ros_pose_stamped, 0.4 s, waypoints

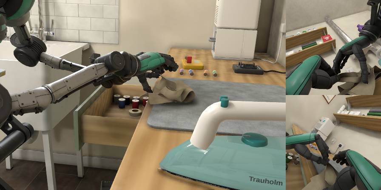R 525 215 222, 39 53 -75, 45 60 66, 83, tips 15 -2 124, 21 96 125, 4 96 125, -13 97 122, -28 97 106. L 514 260 231, 86 -45 -22, -20 11 -97, 0, tips 23 -42 125, 17 -52 126, 5 -44 122, -13 -47 121, -28 -49 109. Camera 607 -720 471, -13 94 -31, 99 15 3
right_pose: {position: {x: 0.5250, y: 0.2153, z: 0.2221}, orientation: {x: 0.295, y: 0.888, z: 0.334, w: 0.110}}
right_gripper: {position: 0.0831}
right_thumb: {thumb_x: 0.0154, thumb_y: -0.0022, thumb_z: 0.1244}
right_index: {index_x: 0.0208, index_y: 0.0959, index_z: 0.1250}
right_middle: {middle_x: 0.0036, middle_y: 0.0959, middle_z: 0.1253}
right_ring: {ring_x: -0.0127, ring_y: 0.0966, ring_z: 0.1219}
right_little: {little_x: -0.0279, little_y: 0.0970, little_z: 0.1061}
left_pose: {position: {x: 0.5143, y: 0.2598, z: 0.2307}, orientation: {x: -0.404, y: 0.670, z: -0.531, w: 0.325}}
left_gripper: {position: 0.0000}
left_thumb: {thumb_x: 0.0225, thumb_y: -0.0418, thumb_z: 0.1245}
left_index: {index_x: 0.0166, index_y: -0.0517, index_z: 0.1256}
left_middle: {middle_x: 0.0047, middle_y: -0.0435, middle_z: 0.1223}
left_ring: {ring_x: -0.0127, ring_y: -0.0468, ring_z: 0.1213}
left_little: {little_x: -0.0276, little_y: -0.0492, little_z: 0.1091}

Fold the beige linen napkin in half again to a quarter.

right_pose: {position: {x: 0.5259, y: 0.2151, z: 0.2159}, orientation: {x: 0.301, y: 0.886, z: 0.335, w: 0.112}}
right_gripper: {position: 0.0839}
right_thumb: {thumb_x: 0.0155, thumb_y: -0.0028, thumb_z: 0.1243}
right_index: {index_x: 0.0207, index_y: 0.0960, index_z: 0.1250}
right_middle: {middle_x: 0.0037, middle_y: 0.0961, middle_z: 0.1253}
right_ring: {ring_x: -0.0126, ring_y: 0.0968, ring_z: 0.1218}
right_little: {little_x: -0.0278, little_y: 0.0964, little_z: 0.1067}
left_pose: {position: {x: 0.5143, y: 0.2594, z: 0.2308}, orientation: {x: -0.404, y: 0.670, z: -0.531, w: 0.325}}
left_thumb: {thumb_x: 0.0173, thumb_y: -0.0627, thumb_z: 0.1145}
left_index: {index_x: 0.0197, index_y: -0.0357, index_z: 0.1198}
left_middle: {middle_x: 0.0047, middle_y: -0.0430, middle_z: 0.1220}
left_ring: {ring_x: -0.0126, ring_y: -0.0471, ring_z: 0.1216}
left_little: {little_x: -0.0276, little_y: -0.0498, little_z: 0.1092}
